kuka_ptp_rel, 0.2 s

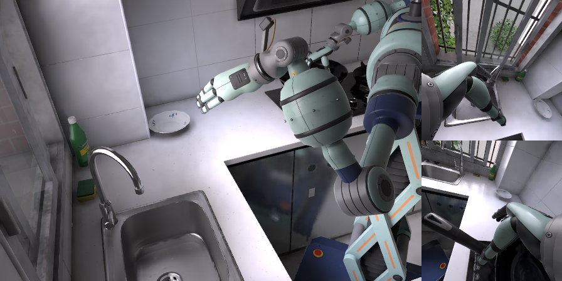R joints 62 97 -81 131 89 -31 10, 385 -313 219, -7 26 -96, 90 43 5, 96, tips 15 -12 123, 21 106 124, 4 106 125, -13 107 122. L joints -5 72 58 121 81 -93 84, 419 474 529, 50 -56 -67, -66 -74 13, 96, tips 15 12 123, 21 -106 124, 4 -106 125, -13 -107 122. Torso joints 510. Camera 30 1192 939, 43 -71 -56, -88 -47 -9

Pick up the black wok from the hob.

R: PTP_REL {A1 -11.92, A2 0.77, A3 10.95, A4 0.11, A5 1.98, A6 -0.08, A7 0.82}
L: PTP_REL {A1 -0.28, A2 0.25, A3 0.25, A4 -0.13, A5 0.17, A6 0.11, A7 0.06}
SET_torso({t1 -1.3})
